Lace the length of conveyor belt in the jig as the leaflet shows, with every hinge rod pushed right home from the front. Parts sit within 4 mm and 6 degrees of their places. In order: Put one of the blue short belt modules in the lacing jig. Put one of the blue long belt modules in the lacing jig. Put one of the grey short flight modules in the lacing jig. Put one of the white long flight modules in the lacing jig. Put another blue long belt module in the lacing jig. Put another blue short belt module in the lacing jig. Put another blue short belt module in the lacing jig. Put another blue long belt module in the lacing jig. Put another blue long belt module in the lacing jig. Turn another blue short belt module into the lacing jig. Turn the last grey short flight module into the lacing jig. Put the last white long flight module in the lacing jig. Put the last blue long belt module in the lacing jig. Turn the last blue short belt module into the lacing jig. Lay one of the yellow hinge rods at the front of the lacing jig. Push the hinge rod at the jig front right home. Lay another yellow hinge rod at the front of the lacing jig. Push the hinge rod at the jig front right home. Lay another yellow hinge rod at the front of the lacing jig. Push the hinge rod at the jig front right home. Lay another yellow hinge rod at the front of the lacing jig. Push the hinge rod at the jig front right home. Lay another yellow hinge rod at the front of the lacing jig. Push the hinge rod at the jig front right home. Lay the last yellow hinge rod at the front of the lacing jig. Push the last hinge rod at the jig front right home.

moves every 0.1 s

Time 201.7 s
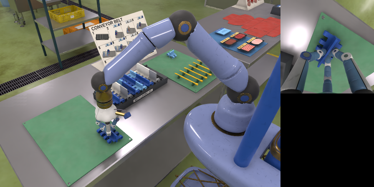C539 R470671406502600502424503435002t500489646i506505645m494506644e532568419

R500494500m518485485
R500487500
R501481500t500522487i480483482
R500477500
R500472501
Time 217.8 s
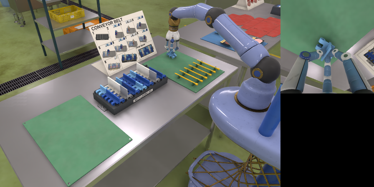C539 R554669576502600499424502565001t500488645i505505645m494505645e590593510

R501484500
R501479500i479485482m520485483
R500476500
R498476498i480484483
R496478495499498500500t500520488i478486481m522486481
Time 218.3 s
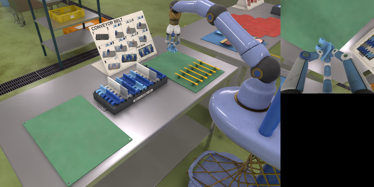C539 R554658575502600499424502565001t500488645i505504645m494505645e590590509

R493479491500495500500
R490484487500491500500
R487491484500486500500m522486482
R485497482499483499500
R485498480499482499500
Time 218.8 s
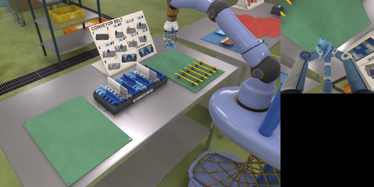C539 R549652569503600499413503548001t500488645i505505645m495505644e589584504

R486499480500483499500
R485500480500483500500
R485500481500482500500
R485499481500482500500
R485499480500483499500
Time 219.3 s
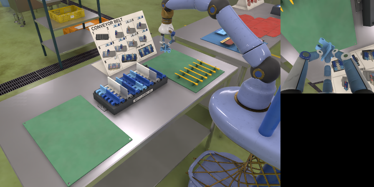C539 R542651560503600501401503517001t500488645i505505645m495505644e587578499

R485500480500483499500
R485500481499483500500
R485500481499483500500
R485500481500483500500
R485499481500483499500
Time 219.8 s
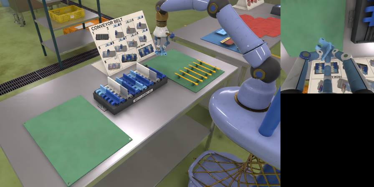C539 R534652551504600502401504485001t500488645i505505645m495505644e584576495

R484499480500482499500
R485500481500482500500
R485499481500483500500
R486499481500483500500
R485500481500483500500
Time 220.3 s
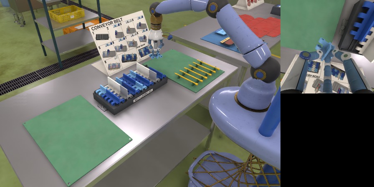C539 R525651542504600503412505453001t500488645i505505645m495505644e582574491

R485500480500483499500
R485499481500485499500
R485499481500489500500
R485500481500493500500
R485500481
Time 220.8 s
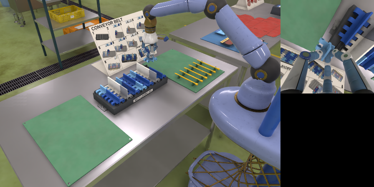C539 R517651533504600505426506433001t500488645i505505645m495505644e578574487

R485500481
R486501482
R488505485
R492510490
R496511495
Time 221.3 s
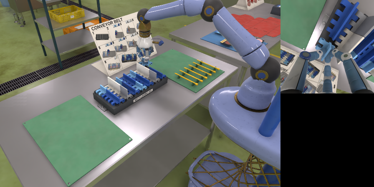C539 R510654524504600505426506433001t500488645i505505644m495505644e574576484

R499509498
R500505500
R500502500
hold
hold
hold
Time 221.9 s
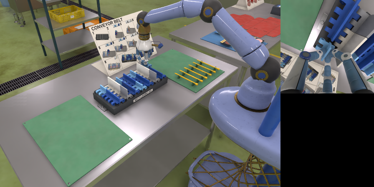C539 R509656524504600504426506433001t500488645i505505644m495505644e574577484

R501500500
R503500498500500501500
R505500497501500502500
R505500497
R503500498501500501500
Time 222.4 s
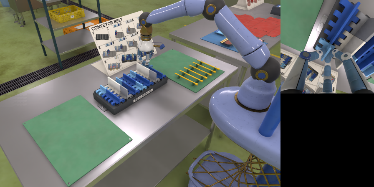C539 R511657522502600505426505433001t500488645i505505644m495505644e576574483

R502500498
R502500499
R500501500
R500502500
R500502499
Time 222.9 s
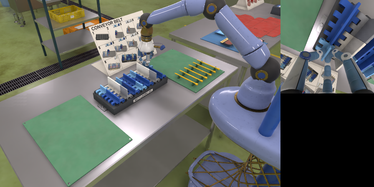C539 R511658522502600506426505433001t500488645i505505644m495505644e576573483

R500502500
R500504500
R500504500
R500504500
R500504500
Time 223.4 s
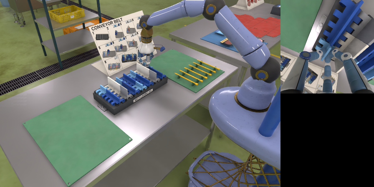C539 R511660522502600506426505433001t500488645i505505644m495505644e576574483

R500504500
R501504499
R501504499
R500502500
R500501500
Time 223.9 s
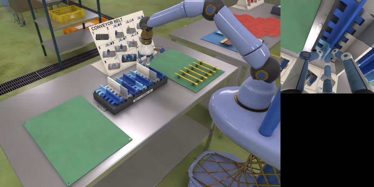C539 R511662522502600506426505433001t500488645i505505644m495505644e575575484

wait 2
Rt500511495i488492492m512492492
Rt500499500i499500500m501500500
Ri501500500m499500500
Rt500499500i501500500m499501500
Rt500499499i501500499m499501499
Rt500498499i502501499m498501499
Rt500493500i509504500m492503500
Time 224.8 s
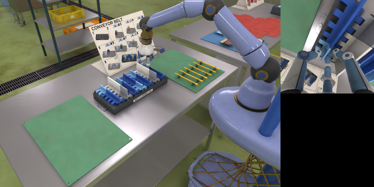C539 R511662522502600506426505433008t500484645i508507645m492507644e575575484

Rt500493501i512505502m492503502
Rt500496501i509503502m493503502
Ri504501501m496502501
Rt500501500
Rm498500500
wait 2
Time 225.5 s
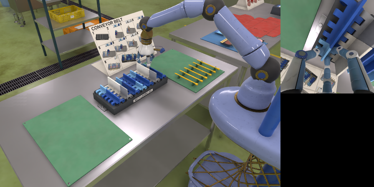C539 R511662522502600506426505433024t500480646i518510646m483510646e575575484

R500491500
R501482501
R504477501
R509476502
R523483504
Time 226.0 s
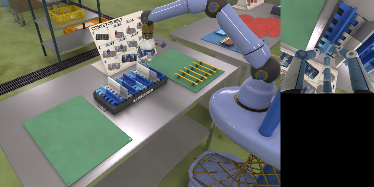C539 R513653523501600506426505433025t500480646i518510646m482510646e578571482

R537494506
R545500508
R547501509
R548501509499500499500
R548501509
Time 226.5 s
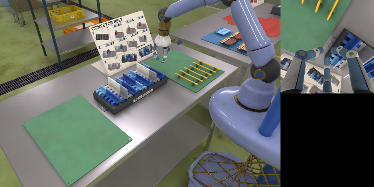C539 R537652527501600506426505433025t500480646i518510646m482510646e594559481

R548502509
R548502509499500499500
R547502509
R547502509499501500500
R547502509
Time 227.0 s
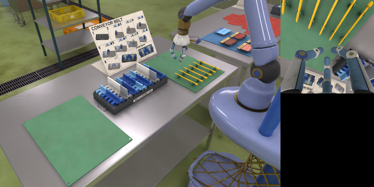C539 R563653532501600505425504434025t500480646i518510646m482510646e607552479

R547502509499500499500
R547502509
R547503509499500499500
R547503509
R548502510499500499500
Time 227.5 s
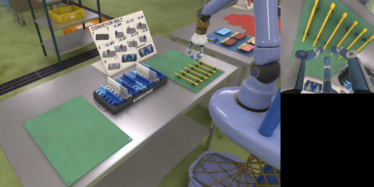C539 R588655537501600504426503433025t500480646i518510646m482510646e618548477

R547502509
R545504508
R537509507
R528515505
R516519503
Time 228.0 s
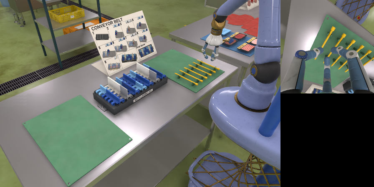C539 R610659541502600503426503433025t500480646i518510646m482510646e624548479

R507520501
R502516501500500500500
R500511500
R499505500
hold
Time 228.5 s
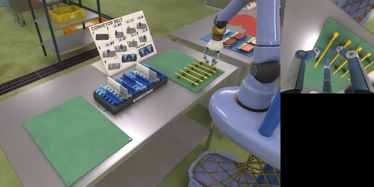C539 R612666542502600502426503433025t500480646i518510646m482510646e624551483

R500500500
hold
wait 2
R499504499
R499508499
R500510499
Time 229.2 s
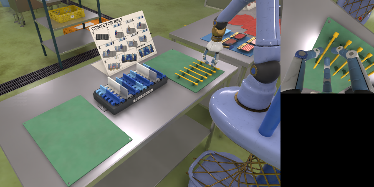C539 R611668541502600502426503433025t500480646i518510646m482510646e624551484

R500510499
R500508500
R500506500
R500503500
hold
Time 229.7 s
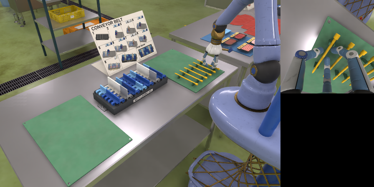C539 R611672541502600502426503433025t500480646i518510646m482510646e623553487

hold
Rt500502500i498499500m502499500
R500500500t500504500i496498500m504498500
Rt500504500
Rt500504500i496498500m504498500
Rt500504500i496498500m504498500
